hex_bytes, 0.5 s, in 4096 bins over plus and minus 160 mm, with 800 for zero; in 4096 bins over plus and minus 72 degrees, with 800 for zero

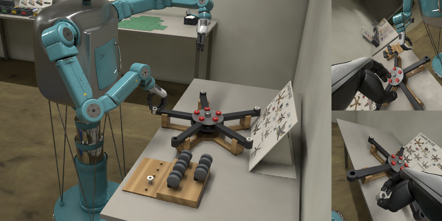R -33 785 1557, -17 98 13, 97 14 21, 18, tips 16 29 125, 23 61 125, 7 61 126. L 185 575 1821, 0 100 0, 6 0 100, 36, tips 15 -21 124, 24 -72 125, 6 -72 125. Base. Camera 941, 1 46 89, 100 -2 0

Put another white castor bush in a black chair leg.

CDB96893983883B804F918008008008008008008008008008008008008008008009FB800800800800800800800800800800800800
